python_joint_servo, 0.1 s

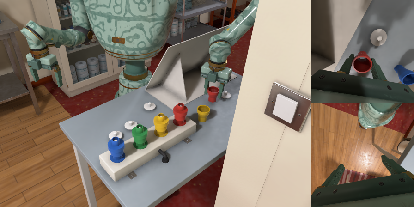R joints 2 -2 3 118 69 -160 67, 332 -250 84, 0 0 -100, 0 100 0, 110. L joints 59 94 -124 129 47 -49 63, 129 411 47, -1 0 -100, 20 98 0, 48. Torso joints 439. Base. Camera 1072 511 675, -75 -28 -60, -35 94 -1
right.servo_j([0.033, -0.029, 0.046, 2.064, 1.197, -2.788, 1.167])
right.gripper.move(0.110)
left.servo_j([1.030, 1.645, -2.170, 2.257, 0.813, -0.857, 1.092])
left.gripper.move(0.048)
torso.move(0.439)
base.move(0.000, 0.000, 0.000)

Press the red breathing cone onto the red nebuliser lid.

left.servo_j([1.038, 1.717, -2.121, 2.321, 0.891, -0.909, 1.030])
left.gripper.move(0.038)
